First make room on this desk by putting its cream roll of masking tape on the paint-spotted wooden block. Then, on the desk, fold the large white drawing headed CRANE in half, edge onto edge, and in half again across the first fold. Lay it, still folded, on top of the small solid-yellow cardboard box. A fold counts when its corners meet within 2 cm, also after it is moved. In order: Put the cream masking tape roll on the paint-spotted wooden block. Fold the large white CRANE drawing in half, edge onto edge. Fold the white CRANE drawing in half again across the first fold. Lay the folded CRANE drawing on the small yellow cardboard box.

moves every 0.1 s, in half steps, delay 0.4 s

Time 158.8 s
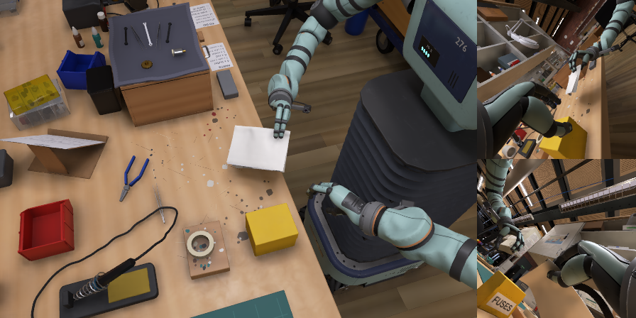C556 R523676391485531406495405470000t513535603i517546604m504545604e562669502 L544679343463586534564550442040t513486604i518434605m504434605e626622273

R498460435498468500500 L477510427519512517500
R498468433498470500500 L471512430519512517500
R500476433498472500500 L472512434519510515500
R501484439498474500500 L478510445514508512500
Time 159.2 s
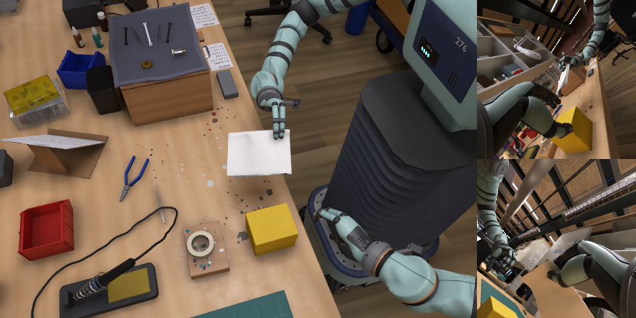C556 R522665380508529405501404471000t513535603i517546604m504545604e545660492 L543680327461579547552561441040t513487604i518435605m504434605e635632275

R503488447498478500500 L483508460510506508500
R505492459500482500500 L491502481507504505500
R505494469500486500500 L497496496
R503494485
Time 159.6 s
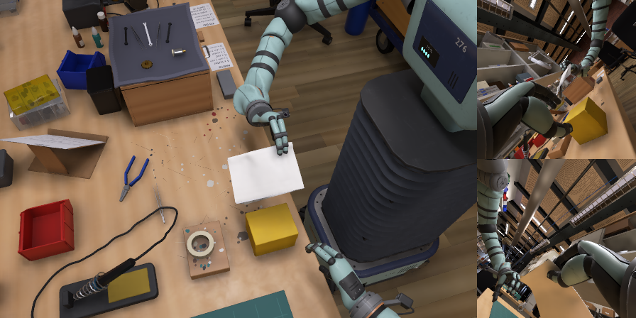C556 R522660365529528408507404473000t513535603i517546604m504545604e534655474 L536683313457567560540574446040t513487604i518435605m504434605e629642278

R502496498 L503496504
hold
hold
hold
